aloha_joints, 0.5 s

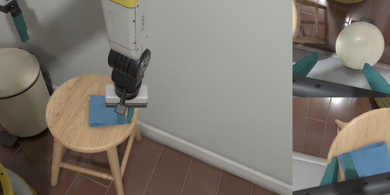R joints 28 85 -4 81 -23 11 -32, 529 -362 465, 0 0 -100, -45 89 0, 16. L joints -10 75 -7 91 -8 15 16, 591 75 578, 0 0 -100, 0 100 0, 110. Camera 175 -505 1114, 57 14 -81, 38 -92 11
[-0.173, 1.313, -0.129, 1.593, -0.137, 0.260, 0.271, 1.00, 0.487, 1.479, -0.062, 1.410, -0.407, 0.193, -0.561, 0.15]

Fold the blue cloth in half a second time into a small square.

[-0.173, 1.313, -0.129, 1.593, -0.137, 0.259, 0.271, 1.00, 0.404, 1.378, -0.084, 1.521, -0.381, 0.183, -0.513, 0.15]
